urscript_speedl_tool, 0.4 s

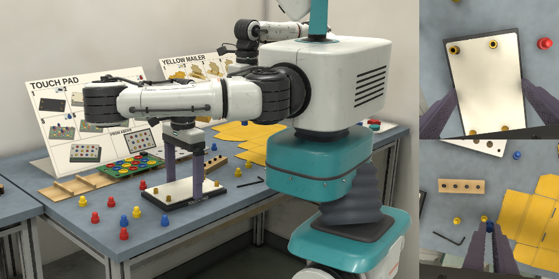R 109 378 1412, 0 100 1, 63 0 77, 12. L -68 507 1181, 0 100 0, -61 0 79, 111. Base. Camera 1354, 0 30 95, 100 0 0

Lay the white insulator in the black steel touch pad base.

speedl(in_tool([0.000, 0.000, 0.000, 0.00, 0.00, 0.00]), a=5) # right
rq_move(255) # right
speedl(in_tool([0.000, 0.000, 0.000, 0.00, 0.00, 0.00]), a=5) # left
rq_move(3) # left
set_base([0.000, 0.000, 0.000])
